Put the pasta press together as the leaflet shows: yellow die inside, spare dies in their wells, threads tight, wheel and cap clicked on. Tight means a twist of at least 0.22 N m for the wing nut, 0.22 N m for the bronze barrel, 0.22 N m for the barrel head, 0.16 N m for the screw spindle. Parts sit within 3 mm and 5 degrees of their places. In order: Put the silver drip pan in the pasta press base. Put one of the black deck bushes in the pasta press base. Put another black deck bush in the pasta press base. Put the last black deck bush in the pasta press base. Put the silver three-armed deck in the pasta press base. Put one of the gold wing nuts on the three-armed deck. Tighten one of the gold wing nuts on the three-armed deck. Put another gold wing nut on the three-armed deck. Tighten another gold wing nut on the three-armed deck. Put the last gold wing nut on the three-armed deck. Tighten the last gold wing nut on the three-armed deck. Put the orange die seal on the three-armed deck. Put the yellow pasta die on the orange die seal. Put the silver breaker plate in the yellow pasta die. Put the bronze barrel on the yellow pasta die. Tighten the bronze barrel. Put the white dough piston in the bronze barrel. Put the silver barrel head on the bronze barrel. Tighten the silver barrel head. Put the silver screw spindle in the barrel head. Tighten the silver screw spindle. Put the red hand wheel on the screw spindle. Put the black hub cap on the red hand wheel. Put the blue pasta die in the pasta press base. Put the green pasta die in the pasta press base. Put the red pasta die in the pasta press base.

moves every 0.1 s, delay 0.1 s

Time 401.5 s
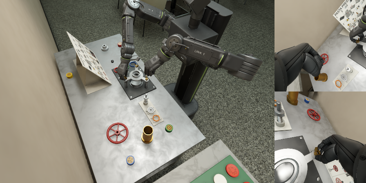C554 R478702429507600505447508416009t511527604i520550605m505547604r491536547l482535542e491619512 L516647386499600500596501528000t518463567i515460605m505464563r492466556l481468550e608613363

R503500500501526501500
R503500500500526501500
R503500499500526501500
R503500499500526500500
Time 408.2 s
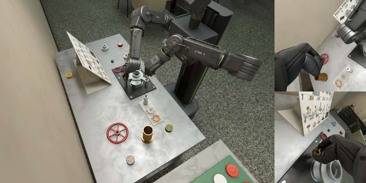C554 R480703429502600492445508583014t512524605i520553606m505547604r491536547l482535542e506619477 L516647385499600500596501528000t518463567i515460605m505464563r492466556l481468550e608613363

Rt500488500i500513500m500519501r500498505
Rt500489500i500512500m500516501r500499504l500499505
Rr500499506l500499503
hold
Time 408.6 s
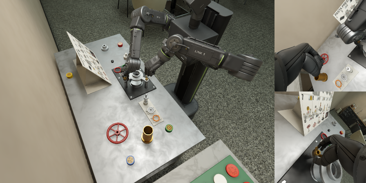C554 R480703429502600492445508583039t513514605i520565606m505565605r491534550l482534546e506619477 L516647385499600500596501528000t518463567i515460605m505464563r492466556l481468550e608613363

Rr500499504l500500501
Rr500500502l501500501
Rl501500501
R501495500l501500501
R500490499l500500502e505495498
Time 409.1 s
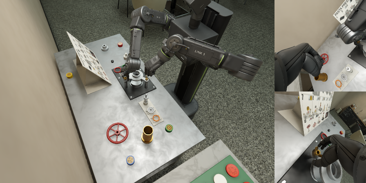C554 R480703429502600492445508583045t513511605i520568606m505567605r491534555l482533548e506619477 L516647385499600500596501528000t518463567i515460605m505464563r492466556l481468550e608613363

R500485498499496501500e505492501
R500484498499491502500e502492505
R500486499499485504500e497493510
R500489500499480505500e493494513
